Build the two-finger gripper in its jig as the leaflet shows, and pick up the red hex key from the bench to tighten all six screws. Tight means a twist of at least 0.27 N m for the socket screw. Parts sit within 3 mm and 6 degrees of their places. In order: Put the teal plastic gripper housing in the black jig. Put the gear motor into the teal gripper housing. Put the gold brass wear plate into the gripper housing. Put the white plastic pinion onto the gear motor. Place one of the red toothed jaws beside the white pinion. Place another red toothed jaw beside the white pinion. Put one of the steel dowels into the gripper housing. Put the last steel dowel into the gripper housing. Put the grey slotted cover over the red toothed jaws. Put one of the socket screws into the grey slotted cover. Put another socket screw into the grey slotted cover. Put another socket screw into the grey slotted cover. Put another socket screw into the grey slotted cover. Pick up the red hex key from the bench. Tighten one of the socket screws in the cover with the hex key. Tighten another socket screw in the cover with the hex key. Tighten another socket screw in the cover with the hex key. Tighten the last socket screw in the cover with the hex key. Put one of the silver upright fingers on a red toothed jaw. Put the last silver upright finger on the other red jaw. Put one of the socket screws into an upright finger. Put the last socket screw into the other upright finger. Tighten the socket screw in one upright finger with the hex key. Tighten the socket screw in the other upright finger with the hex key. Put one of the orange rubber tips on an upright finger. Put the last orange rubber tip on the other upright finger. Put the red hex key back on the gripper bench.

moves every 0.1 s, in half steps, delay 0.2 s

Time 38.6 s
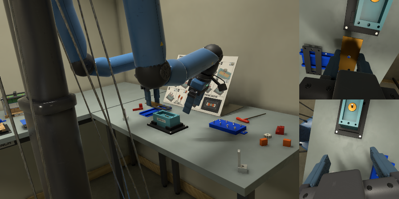C517 R533583494466592521553500585093e499530422 L497592543500600501420500440040e429529500

L534496428
L528498437
L522502448
L516506463
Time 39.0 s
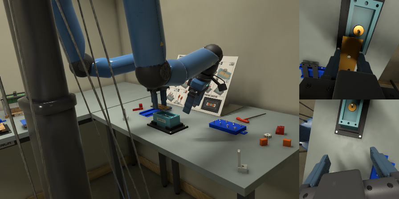C517 R533583494466592521553500585093e499530422 L504591528500600501420500440040e430529498

L512508474
L509510480
L507510484
L507510486
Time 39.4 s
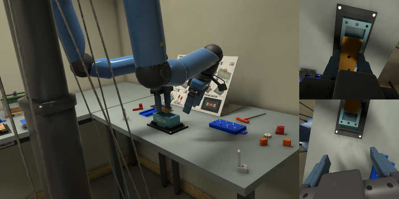C517 R533583494466592521553500585093e499530422 L506592521500600500420500440040e430529497

L507508489
L504504492
L502502496
hold
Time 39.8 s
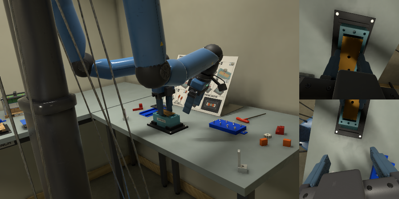C517 R533583494466592521553500585093e499530422 L508595518500600500420500440040e431529497

L500500500
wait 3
L500500500
hold
L498500501
hold
hold
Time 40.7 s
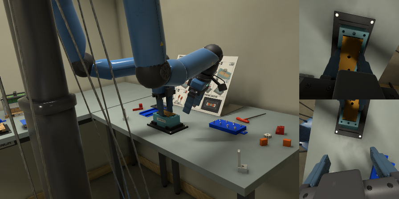C517 R533583494466592521553500585093e499530422 L508595518500600500420500440040e431529497

L500500500
hold
hold
L500500500500500500514
L499500498500500500504
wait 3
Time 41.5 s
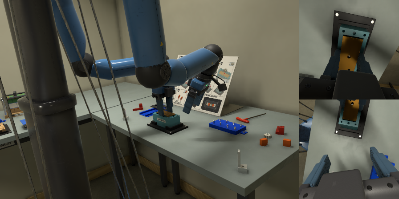C517 R533583494466592521553500585093e499530422 L508595518500600500420500440040e431529497

hold
hold
R506500498498506501500 L500488500500500500505
R513502494497510500497 L497476503500498500512
R522502492496516498507 L485472510497496497500
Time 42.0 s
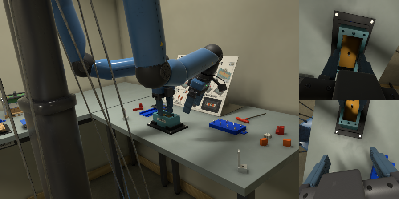C517 R533583494466592522553500585093e499530422 L508595518500600500420500440044e431529497

R528502490493522498490 L469476516494492492515
R537502488492528496500 L452478524490486488500
R540502485492530496500 L442480530484482484503
R541500484492532496500 L436484535483480483500
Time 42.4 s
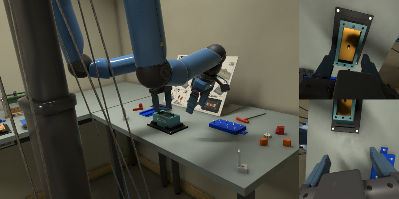C517 R538584492469592522563502578090e500530422 L504590520503600498422501437060e427530496

R543502483491534495489 L431488539485478482503
R544502481491534495500 L431490539485478482500
R543502483492532496496 L434490537484480484503
R543502483490532498500 L442492533486482486500
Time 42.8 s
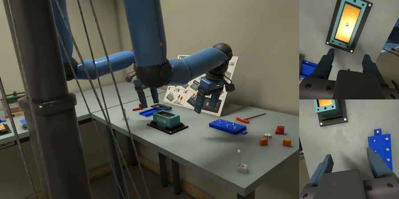C517 R548585488478595523582505557079e500530423 L488586529520597486435502424066e412530488

R543502483490532498497 L451494528490484488500
R543502483492532496500 L463496521492488491500
R544504481491532495496 L475496513493492495500
R544504481491532495500 L486498509
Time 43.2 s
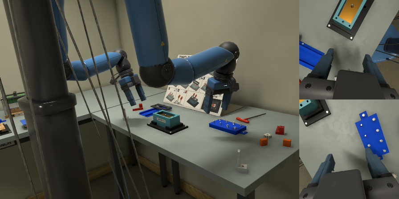C517 R557585485485597521593507537072e502530424 L477584536531593480444501417069e411529483

R543502483492534496496 L495500504500500500504
R541502481492534496500 L500500500
R541502481490532498497
R541502481490532498500
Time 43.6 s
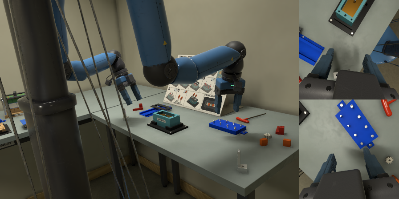C517 R568586480493598517599505509064e506529425 L473584538535591479447500415069e411529482

R541502481492532496496 L500500500500500500504
R541502481491532495500 L500500500500500500504
R543504483489532496496 L500500500500500500504
R547510482492532499500 L500500500500500500504
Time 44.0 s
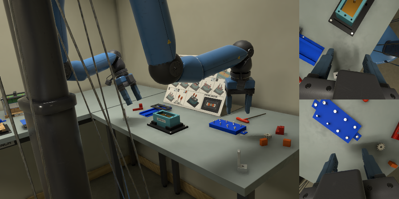C517 R576586476498599512599504487057e509529427 L474584538534591479447500415069e411529482

R549514480493534501495 L500500500500500500497
R550518482493534501500
R550520482494532502497
R544520484496528501500
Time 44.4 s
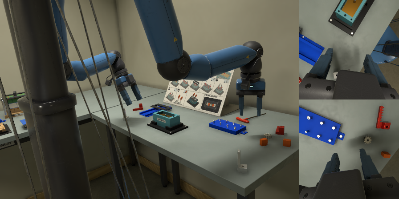C517 R588589472501600504591501459048e518527431 L474584538535591479447500415073e411529482

R538518486496524501500 L500498500
R528512490496518501500
R519506492497512500500
R510502497500508500500
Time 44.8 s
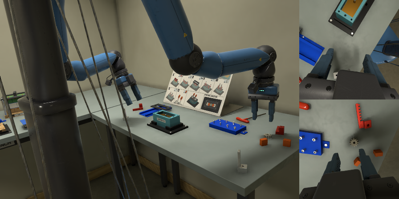C517 R596593469500600501582501442045e525524433 L474584538534591479447500415070e411529482

R502500499500502500503
hold
hold
hold
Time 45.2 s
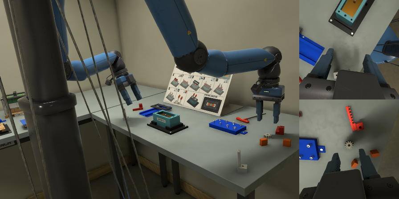C517 R599594468500600500578500437045e527523434 L474584538534591479447500415070e411529482

R500500500500500500503
R500500500500500500496
hold
hold
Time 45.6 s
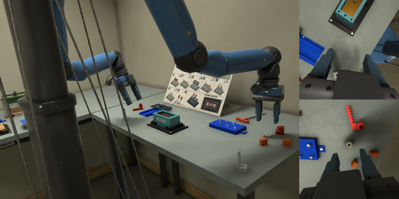C517 R599594468500600500578500437048e527523434 L474584538534591479447500415070e411529482

hold
R500506500
R501512502500500500497
R501520502500500500507
